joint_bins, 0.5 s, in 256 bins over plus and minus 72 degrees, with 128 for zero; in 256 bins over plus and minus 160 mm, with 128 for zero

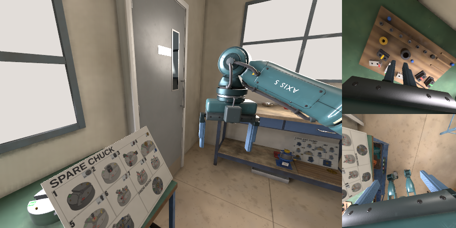R joints 107 18 -72 76 -79 115 -117, 476 -74 332, 0 0 -100, 0 -100 0, 110. L joints 86 119 -77 38 83 -97 3, -62 807 159, 0 0 -100, 100 -9 0, 20. Torso joints 362. Base. Head 9 16. Camera 123 16 516, 95 16 -28, 16 -99 0

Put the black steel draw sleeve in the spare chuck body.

128 128 128 127 128 128 128 255 128 128 128 128 128 128 128 46 128 134 130 125 128 128
